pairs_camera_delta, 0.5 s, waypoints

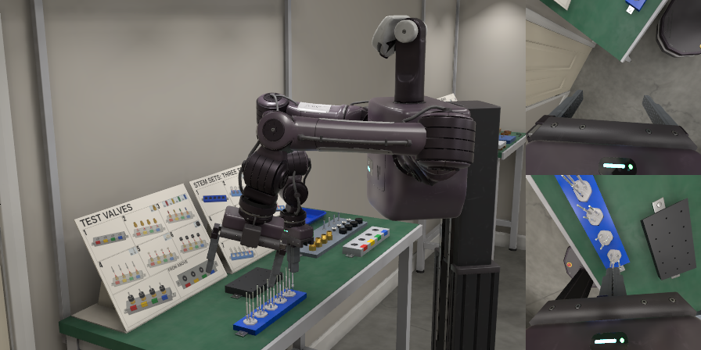R 81 245 1737, 2 97 23, -62 -17 77, 1. L -41 186 1244, -23 92 33, 97 23 3, 110. Base. Camera 1519, -2 -97 -22

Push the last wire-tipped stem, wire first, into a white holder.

R: position x=-1 y=-1 z=+1 grip=-1 | L: position x=+0 y=+0 z=+0 rotation rx=-0.1 ry=+0.0 rz=+0.0
